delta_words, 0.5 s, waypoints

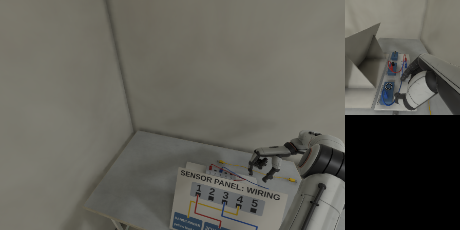R 447 690 427, -32 85 -43, -85 -4 53, 25, tips 21 34 176, 22 99 178, 9 62 106, -14 57 94, -30 56 85. Base. Camera 815, 0 58 81, 100 0 0

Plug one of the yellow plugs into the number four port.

R right 18 up 3 away 56 tipaway 20 cw 23 tipright 12 open 1t500500500i499501500m500500500r500500500l500500500 B500500500
